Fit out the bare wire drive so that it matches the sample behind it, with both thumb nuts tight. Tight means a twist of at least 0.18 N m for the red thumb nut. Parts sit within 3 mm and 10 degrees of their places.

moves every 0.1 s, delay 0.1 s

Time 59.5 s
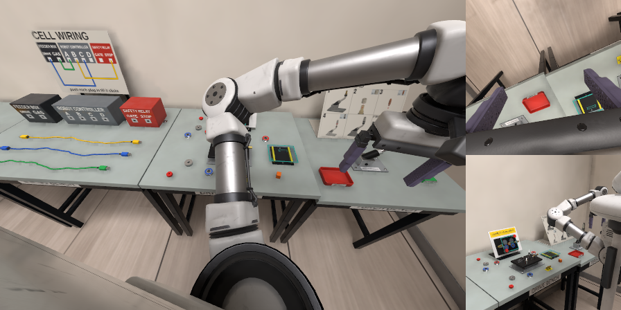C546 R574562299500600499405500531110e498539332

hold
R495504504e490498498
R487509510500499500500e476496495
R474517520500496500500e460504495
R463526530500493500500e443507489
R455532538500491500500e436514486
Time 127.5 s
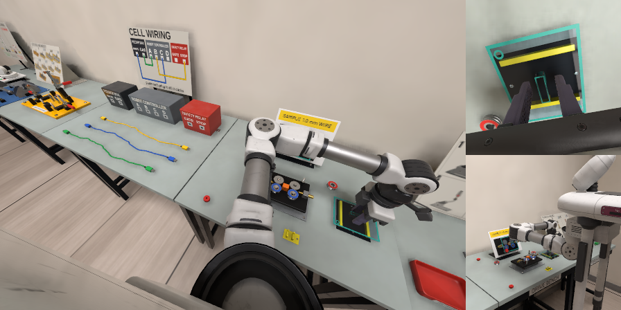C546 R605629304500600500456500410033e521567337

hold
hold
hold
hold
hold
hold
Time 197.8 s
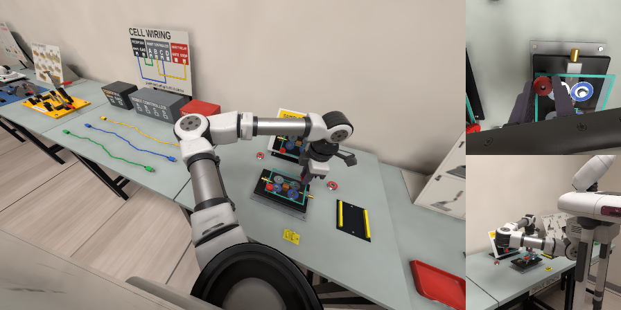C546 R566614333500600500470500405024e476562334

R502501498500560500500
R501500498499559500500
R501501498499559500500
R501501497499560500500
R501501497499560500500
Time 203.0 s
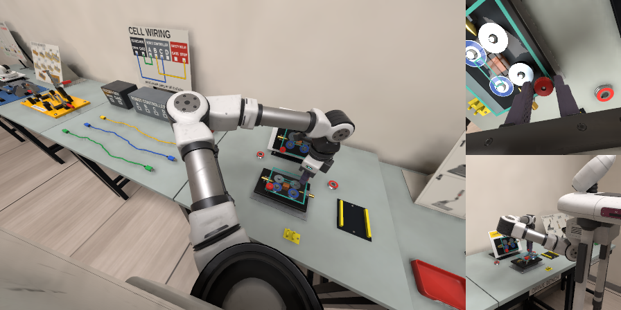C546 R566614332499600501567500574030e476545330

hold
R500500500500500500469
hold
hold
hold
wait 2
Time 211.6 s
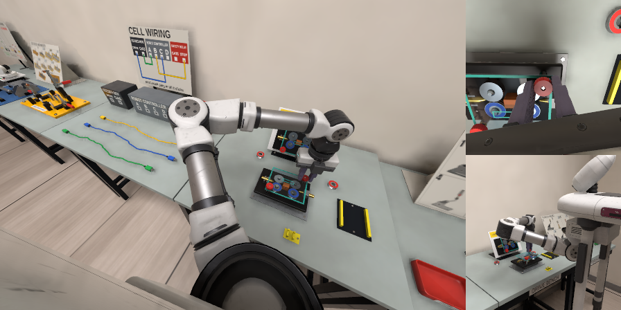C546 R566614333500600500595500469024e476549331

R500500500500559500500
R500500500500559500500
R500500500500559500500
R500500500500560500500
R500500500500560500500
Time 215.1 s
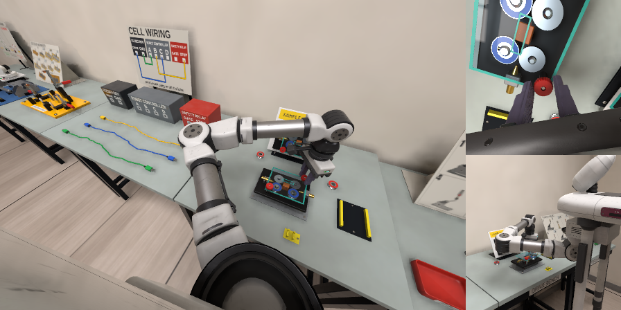C546 R566614333499600500488500599035e476568335

R500500500
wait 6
R500501500
hold
hold
hold
R500491500
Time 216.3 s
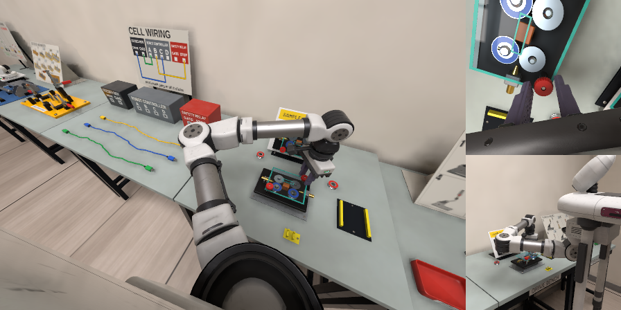C546 R566614333499600500488500599031e477568335

R500480499
R497465496
R493456491500499500539
R487458482500498500500
R483469473500498500500
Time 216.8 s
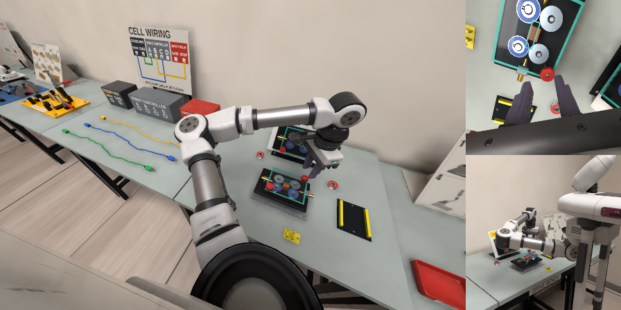C546 R564599330500600500487500599031e476562334

R483484474
R485494480
R492500489
R497501496
hold
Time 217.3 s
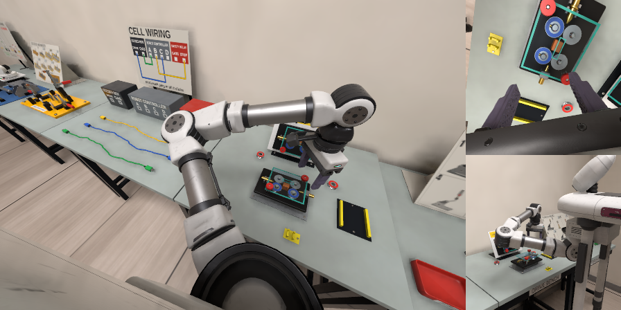C546 R557593321500600500485500599070e470557331

hold
R500500500
hold
hold
hold
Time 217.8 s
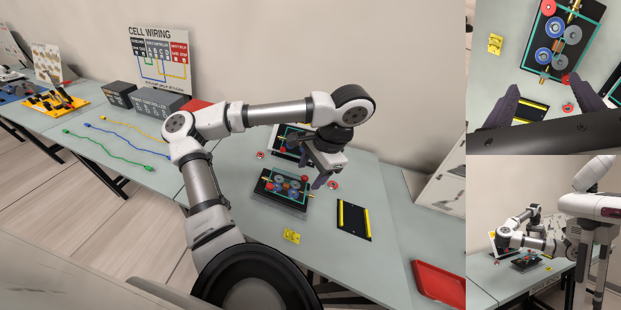C546 R557593320500600500486500599070e470558331

hold
hold
hold
hold
hold
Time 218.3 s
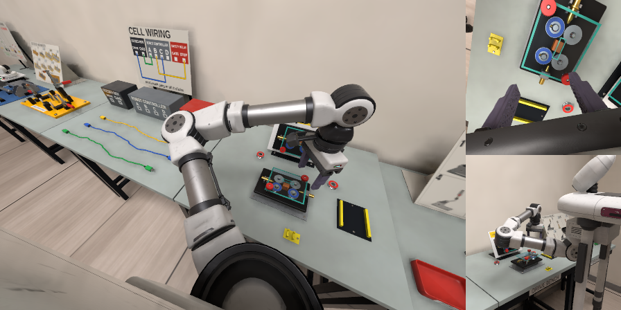C546 R557593320500600500486500599070e470558331

done
